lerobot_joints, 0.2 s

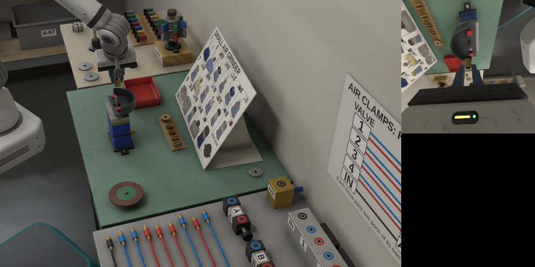R joints 54 9 121 26 62 -128, 351 -253 243, 23 35 -91, -85 53 -2, 17. Torso joints 544. Base. Camera -528 -1378 1128, 59 52 -62, 67 -74 1
{"j1.pos": 54.1, "j2.pos": 9.0, "j3.pos": 120.9, "j4.pos": 26.5, "j5.pos": 61.8, "j6.pos": -127.7, "grip.pos": 15, "t1.pos": 544.0, "forward.pos": 0.0, "left.pos": 0.0, "turn_left.pos": 0.0}

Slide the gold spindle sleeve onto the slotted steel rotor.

{"j1.pos": 55.7, "j2.pos": 10.2, "j3.pos": 122.4, "j4.pos": 25.5, "j5.pos": 61.0, "j6.pos": -131.9, "grip.pos": 6, "t1.pos": 544.0, "forward.pos": 0.2, "left.pos": 0.0, "turn_left.pos": 0.0}
